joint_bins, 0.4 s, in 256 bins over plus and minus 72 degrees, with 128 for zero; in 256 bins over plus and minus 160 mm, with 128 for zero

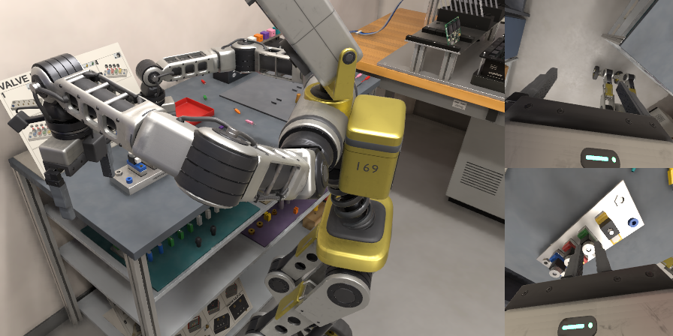R joints 86 23 -86 72 -95 91 100, 537 -117 94, 0 0 -100, -78 -63 0, 21. L joints -14 124 28 95 124 -96 20, 385 383 317, 0 0 -100, 0 -100 0, 110. Torso joints 383. Base. Camera -65 878 805, 24 -77 -59, -95 -30 1

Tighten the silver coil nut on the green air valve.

128 128 128 128 128 128 127 83 128 128 128 128 128 128 128 255 128 128 128 128
